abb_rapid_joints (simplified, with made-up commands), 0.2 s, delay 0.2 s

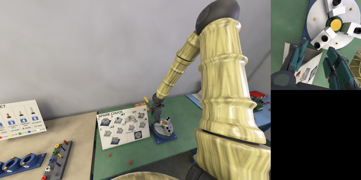R joints 141 26 -9 126 127 19 128, 536 -400 171, -3 0 -100, -99 16 3, 49. Torso joints 788. Base. Camera 132 -36 834, 76 -33 -57, -40 -92 0
MoveAbsJ [141.3,26.0,-8.8,126.5,126.7,18.8,127.8], v10, fine, tool0;
g_MoveTo 49.5;
Set_torso [787.7];
Set_base [0.0,0.0,0.0];

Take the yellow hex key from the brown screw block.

MoveAbsJ [143.6,26.8,-8.5,126.8,127.4,21.1,127.0], v50, fine, tool0;
Set_base [-0.1,0.0,0.0];
